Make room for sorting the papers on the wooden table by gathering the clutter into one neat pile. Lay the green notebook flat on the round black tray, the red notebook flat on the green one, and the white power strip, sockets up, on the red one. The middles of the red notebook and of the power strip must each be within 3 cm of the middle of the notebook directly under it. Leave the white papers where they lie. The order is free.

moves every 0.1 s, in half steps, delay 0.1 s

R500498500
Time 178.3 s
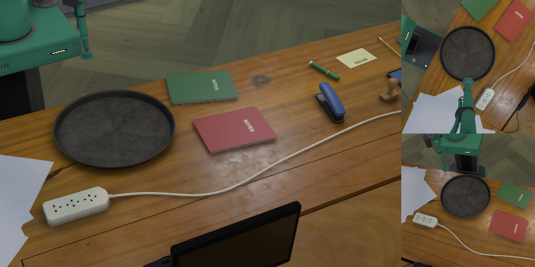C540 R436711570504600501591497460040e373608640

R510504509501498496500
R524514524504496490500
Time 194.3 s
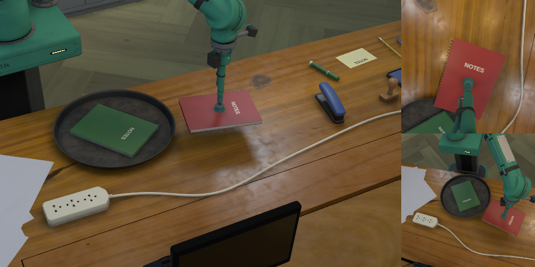C540 R520765590501600500565499424000e437654625

R398494494500528503500
R393496493500530503500
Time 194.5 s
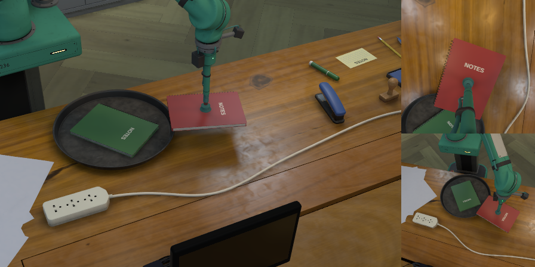C540 R507765590501600500555499417000e427642626

R392498495500530503500
R392496495501530501500
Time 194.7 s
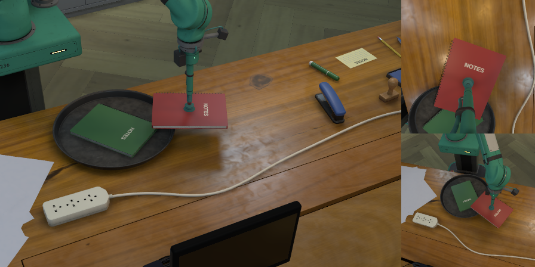C540 R495765589501600500545499411000e420636626

R392496495501532501500
R393498493500532503500
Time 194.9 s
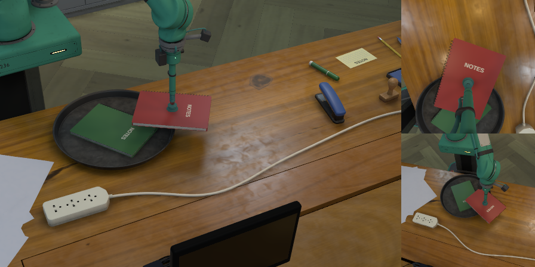C540 R483764588502600500534499406000e412630627

R393500493500530503500
R393502493500530503500
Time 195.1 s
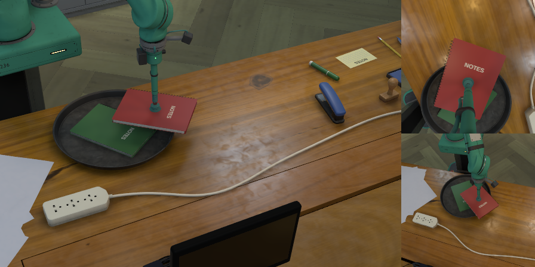C540 R474765588501600500525499403000e409628627

R398514494500528503500
R412534496500520503500
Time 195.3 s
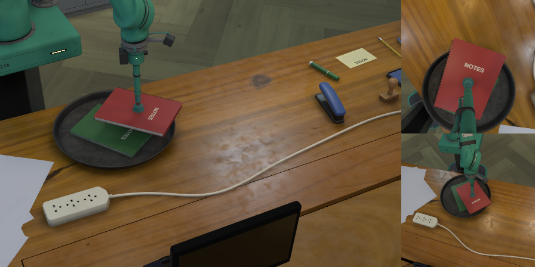C540 R459765587501600500511499401000e400623628

R433546497501512501500
R466548496
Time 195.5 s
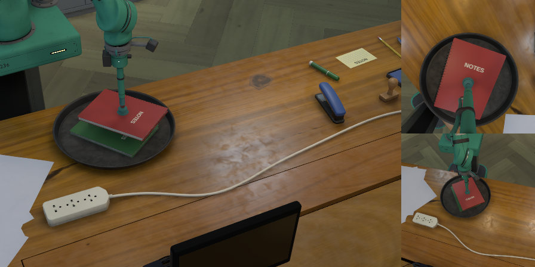C540 R450770586501600500504500400000e398624626

R489544498
R499532499
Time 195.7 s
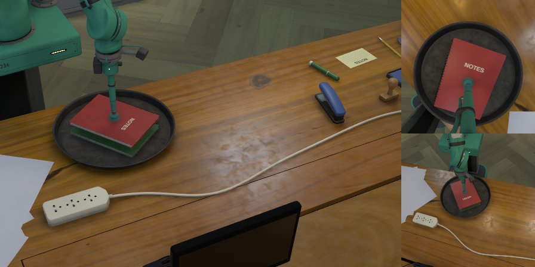C540 R447774586501600500503500400000e399625625

R500518500500500500530
R501508499
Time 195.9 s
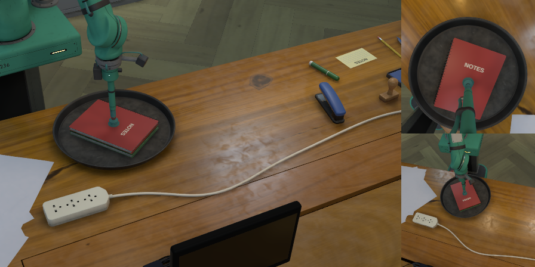C540 R447778586500600500503500400000e401627624

R500508500
hold
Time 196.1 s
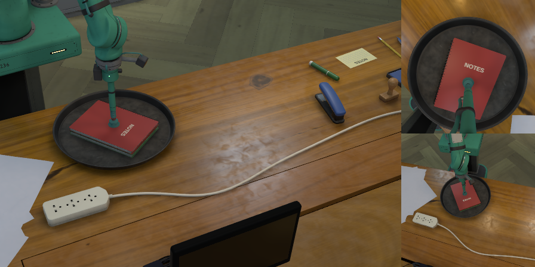C540 R447779586500600500503500400000e401627624

hold
hold
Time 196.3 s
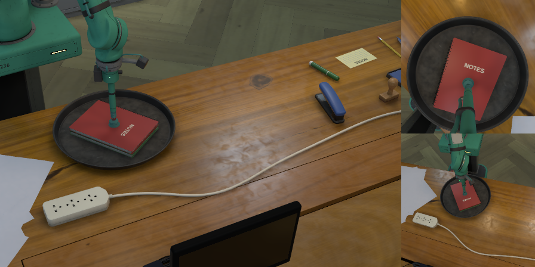C540 R447780586500600500503500400040e401627623

hold
hold
R498472496496498499500
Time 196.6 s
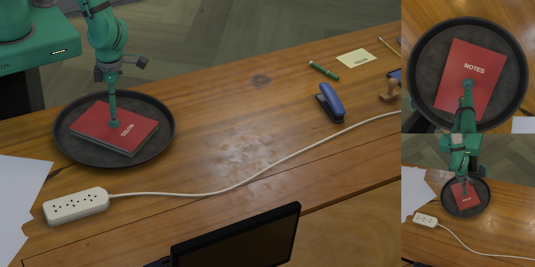C540 R447780586500600500503500400040e401627623

R497446489493492496500
R491428468488484492500
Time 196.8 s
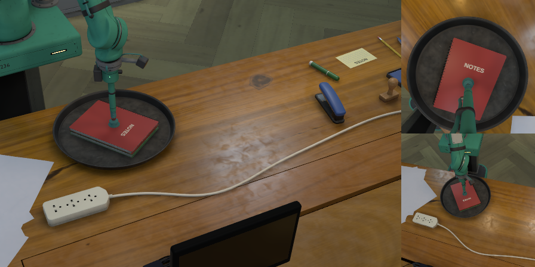C540 R447776585501600498504498400040e398624626

R486426444484478488500
R479440422479474487500
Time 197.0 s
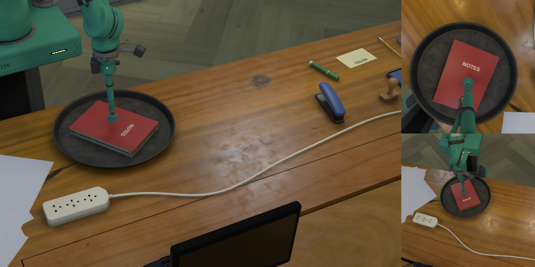C540 R446768581505600493511493401040e391620629

R475464405475474489500
R476482398474474490500
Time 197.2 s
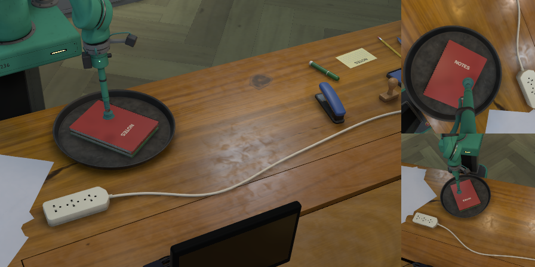C540 R444762571512598486521484403040e386618629

R474492397474474490500
R474496394476476494500
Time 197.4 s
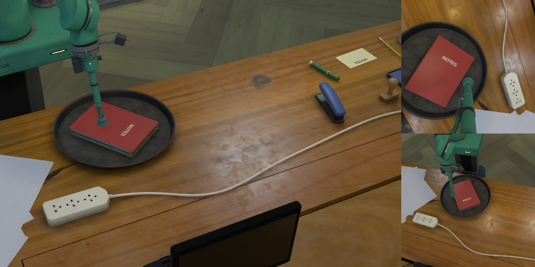C540 R442761560517596479529474408040e384619627

R474498394479476500500
R474500394483476507500
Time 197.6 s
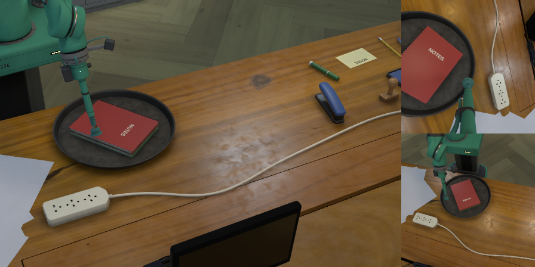C540 R439761551521594474535468412040e384619625

R471502394488476511500
R473506395489476515500
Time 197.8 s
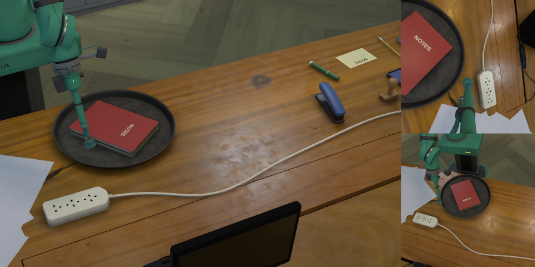C540 R437761539522593470544464418040e384622619

R473512401489478515500
R478514416491482510500
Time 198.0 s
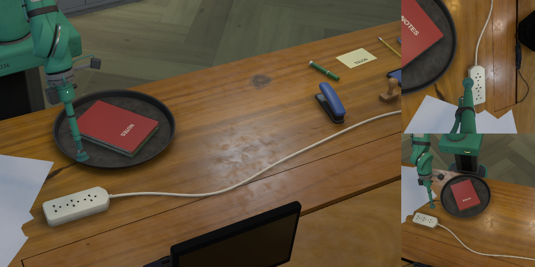C540 R434762528520593469553464424040e384625612

R484512437493486507500
R490506467495492506500
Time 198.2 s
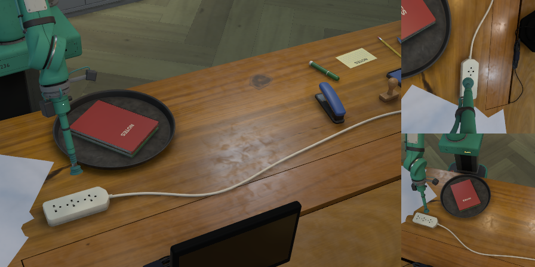C540 R432764518518593468560464429040e385629606

hold
hold
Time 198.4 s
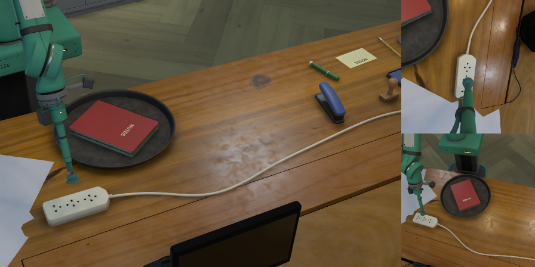C540 R431765513517593467564464432040e385630604

hold
R500498500
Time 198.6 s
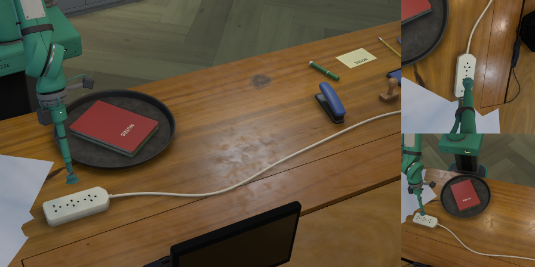C540 R431765514517593467564464432040e385630604

hold
R503502497506500503500
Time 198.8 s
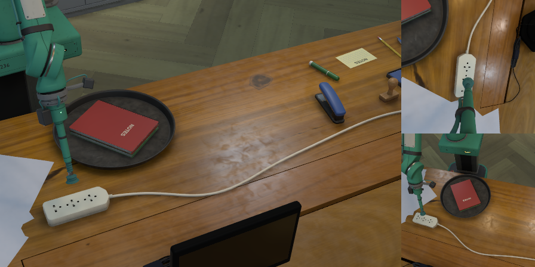C540 R431765513517593467564464432040e385630604

R504508493515500508500
R505516486522500512500
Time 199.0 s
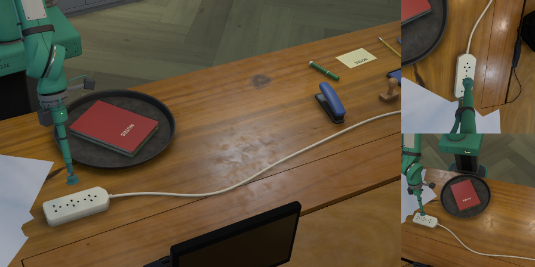C540 R431766513514595471564469430040e387632601

R508520483525500514500
R508522483526502516500
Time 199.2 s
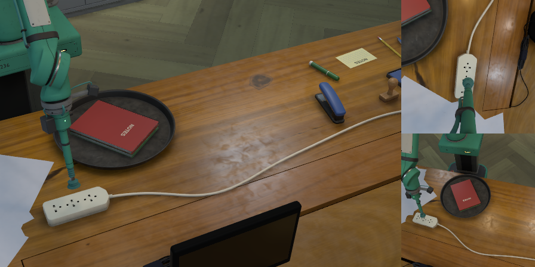C540 R432767511510597478565477428040e388635599

R505522486526502516500
R504524487525500514500
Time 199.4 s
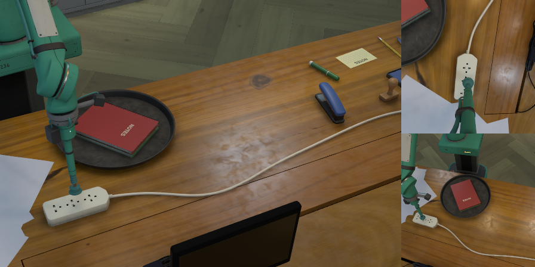C540 R433770509504599488566488426040e392641592

R502524491525500514500
R500524497525500514500
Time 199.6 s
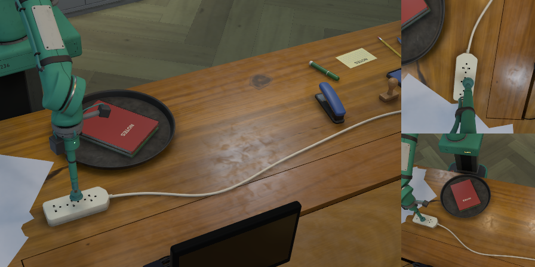C540 R433773508499600498566499425040e395649586

R499524499523500513460
R499522501521500513500
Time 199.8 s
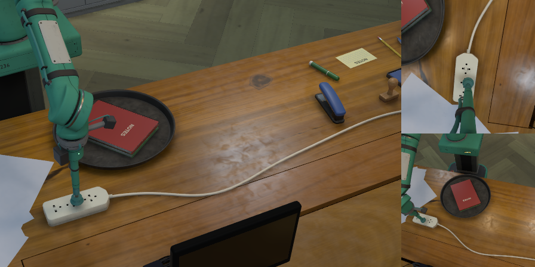C540 R433777507492599509566513426040e399662579

R496520504519500512500
R496518507513500506500
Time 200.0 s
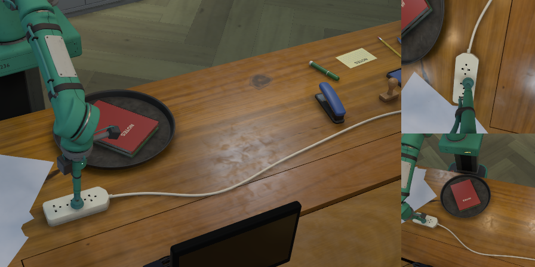C540 R433779507488598515565519427040e400667577

R495520506
R496516504
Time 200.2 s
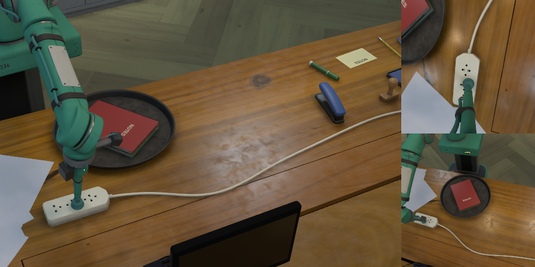C540 R433780508486597519565523428000e402674574

hold
R497502503
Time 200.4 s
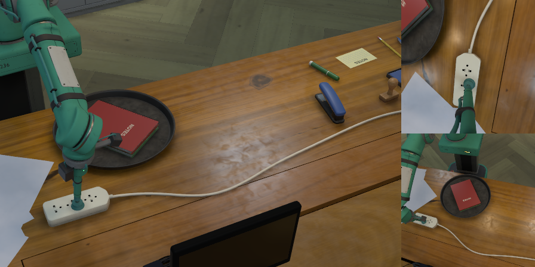C540 R433781508487597518565522427000e402674574

R499490501
R500470500
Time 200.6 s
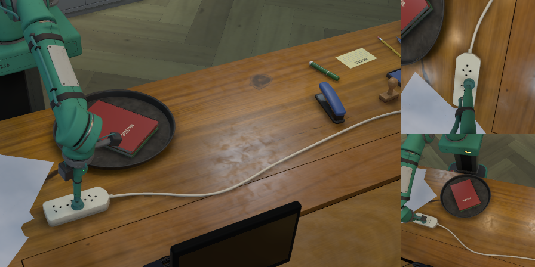C540 R433781508487597518565523428000e402674574

R501448499
R500440500494500497500
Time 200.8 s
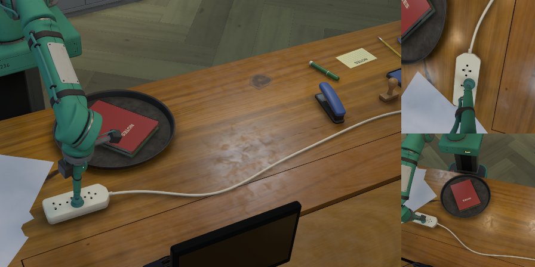C540 R433775508487597518565522428000e401671575

R500446500488500492500
R499450499482500487500
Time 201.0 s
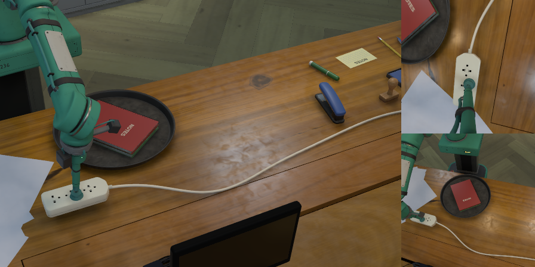C540 R433771508488598515566519427000e401667577

R499460499479500484500
R500470500481500485500
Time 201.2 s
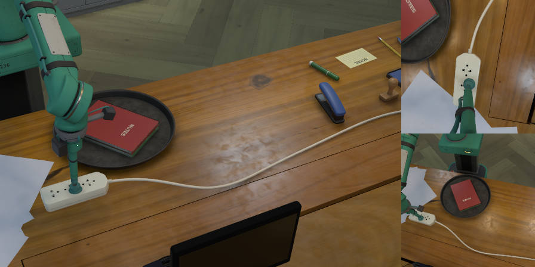C540 R433766508494600507566509426000e398657581

R500484500491500492500
hold
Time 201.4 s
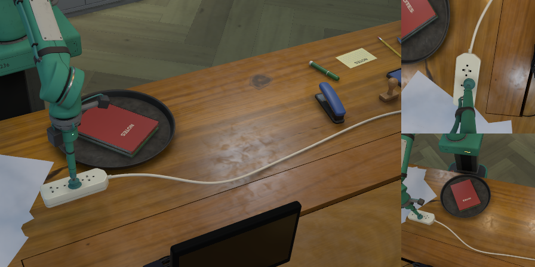C540 R433763508499600500567500426000e395648586

hold
hold
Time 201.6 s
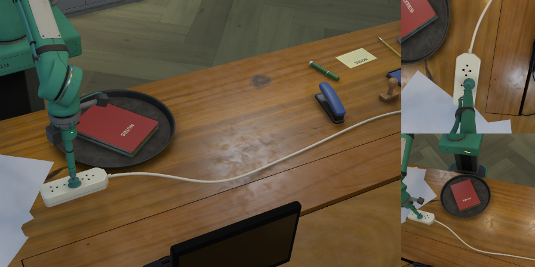C540 R433763508500600500567500426000e394647586

hold
R504494522500508500500
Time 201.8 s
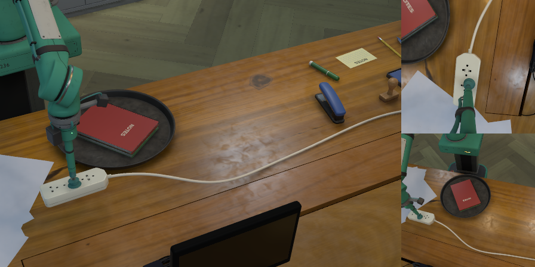C540 R433763508500600500567500426000e394647586

R508488548500518500500
R512482570501526501500
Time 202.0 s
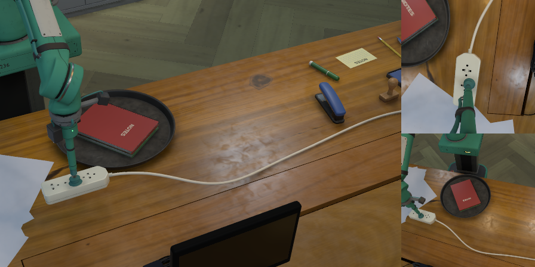C540 R433763512500600500563500423000e394646588

R516482584503530500500
R516484593503534500500
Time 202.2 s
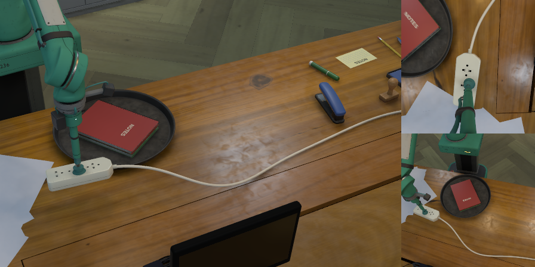C540 R435761520500600499555500416000e394641593

R517486595504534501500
R518492597504534501500
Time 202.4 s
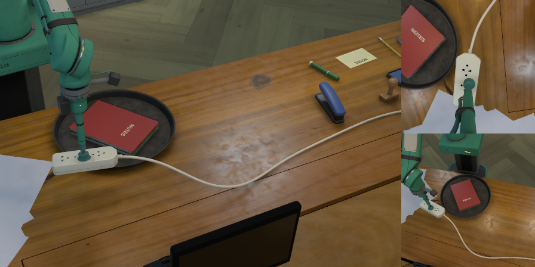C540 R437759533500600499540499409000e393632603

R518494597503534500500
R518496597503534500500
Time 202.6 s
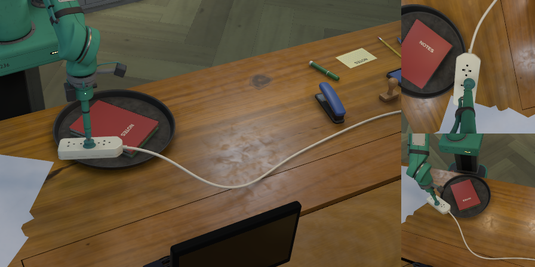C540 R439758544500600499528499404000e393628610

R518498594503536500500
R518500594503536500500
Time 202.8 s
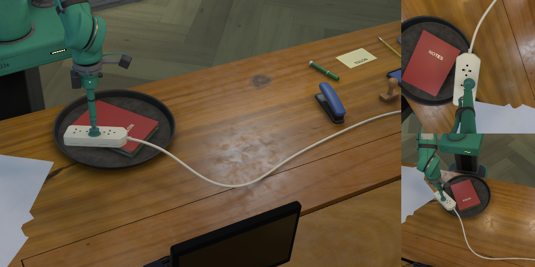C540 R441758555500600499515499401000e392625616

R518500597503534500500
R517504595503534500500
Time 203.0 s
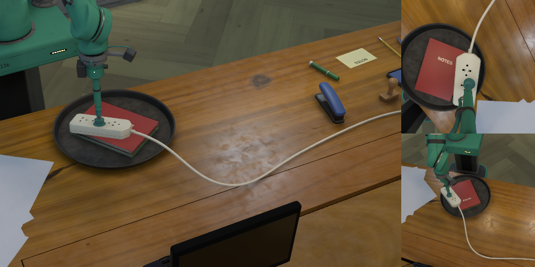C540 R443758566500600499501499400000e392622622

R516514593503534500500
R514530577504526498500
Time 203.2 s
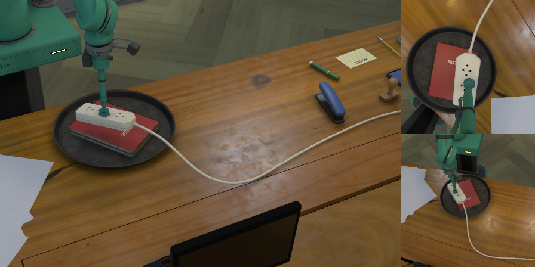C540 R444759574500600499492499400000e392621625

R510546560504516498500
R505550534
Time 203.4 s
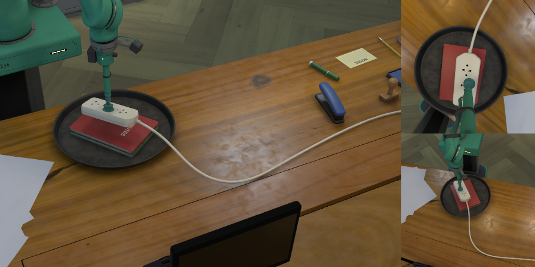C540 R446765584499600500482499402000e394622628

R503544511
R500532500
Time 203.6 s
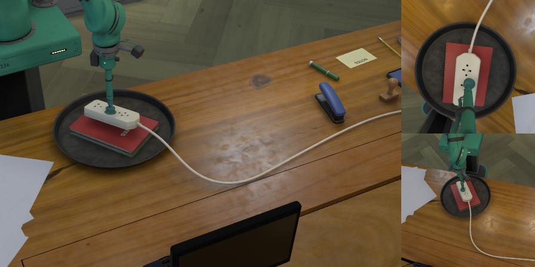C540 R446770585499600500481500402000e396624627

R500522497500500500530
R500514497499500499500
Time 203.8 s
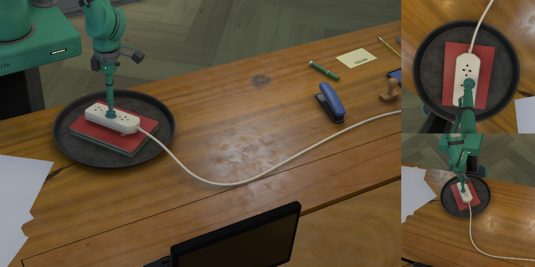C540 R446772585499600500481500402000e397625626

hold
hold
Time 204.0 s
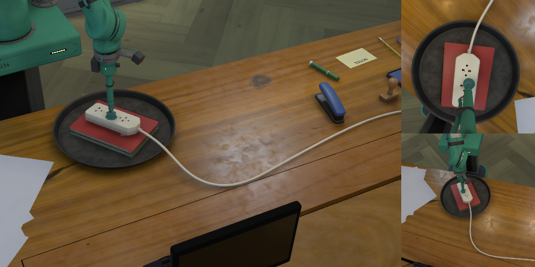C540 R446773585500600500481500402040e397625626

hold
hold
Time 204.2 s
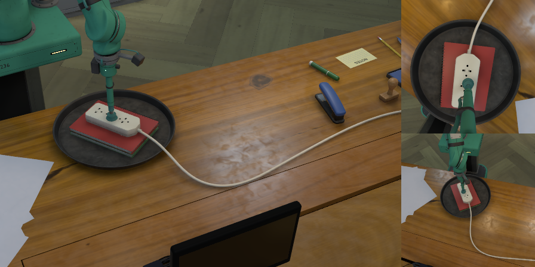C540 R446773585500600500481500402040e397625626

hold
hold
R499480501501502499500
